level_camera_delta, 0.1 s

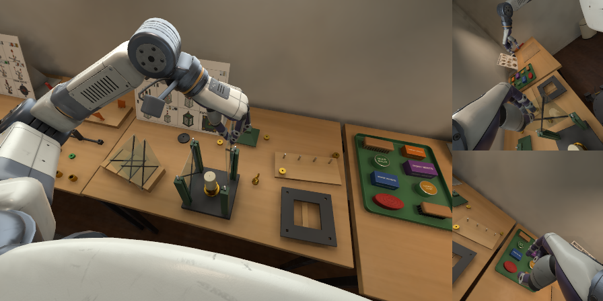R 482 347 187, 0 100 0, 26 0 97, 22, tips 15 21 124, 15 73 125, 6 43 74, -10 40 66, -21 40 59. L 12 347 282, 10 99 2, -98 10 15, 0, tips 15 -39 124, 25 -51 126, 3 -51 124, -10 -43 56, -22 -41 51. Base. Head 14 55. Camera 1454, 0 82 57, 100 0 0

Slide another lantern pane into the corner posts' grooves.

R500500500500500500499t500500500i500500500m500501500r500500499l500500500 L500497500t502478491i496512495m503510494r500500500l500500500 B500500500
